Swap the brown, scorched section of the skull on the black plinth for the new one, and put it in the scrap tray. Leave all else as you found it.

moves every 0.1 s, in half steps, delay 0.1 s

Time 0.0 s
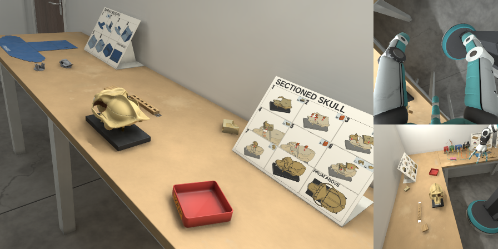C527 R389569373500600500426500567158t500410647i585472647m553573647r447573647l415472647e308448390

hold
Ri502499499l498499499
Ri510497495l490497495
Ri519494489l481494489
Ri518494489l482494489
Ri516495489l484495489
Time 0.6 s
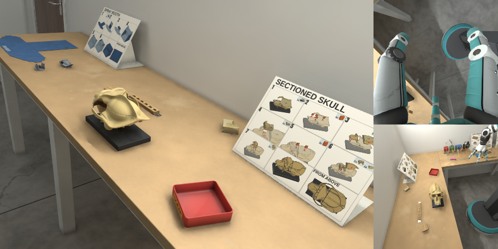C527 R389569373500600500426500567158t500410647i601467638m553573647r447573647l399467638e308448390

Ri512496491l488496491
hold
hold
hold
B502499500
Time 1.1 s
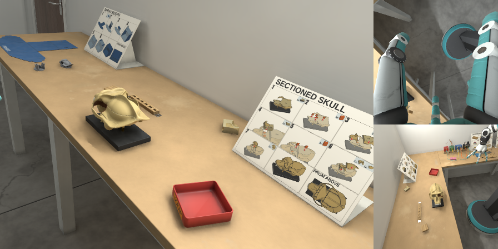C527 R389569373500600500426500567158t500410647i613463629m553573647r447573647l387463629e308448390

B507495500
B514490500
B521485500
B528481500
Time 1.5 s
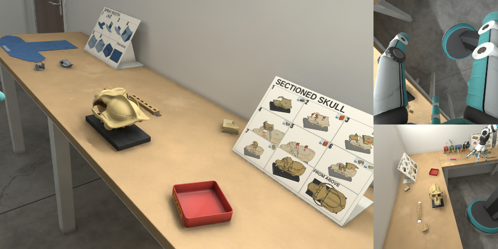C527 R393569374500600500426500567158t500410647i613463629m553573647r447573647l387463629e314448392

B534476500
B539473500
R503500500 B543469500
B548466500
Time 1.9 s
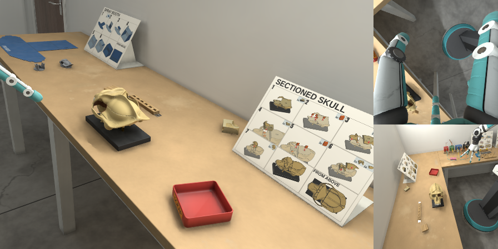C527 R409569377500600500426500567158t500410647i613463629m553573647r447573647l387463629e328448395

B551464500
B554463500
B555461500
B556460499
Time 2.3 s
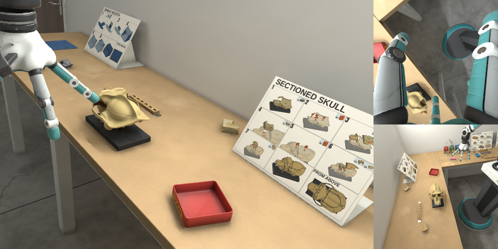C527 R436569383500600500426500567158t500410647i613463629m553573647r447573647l387463629e354448401

B556461499
B555462500
B553463500
B551464500
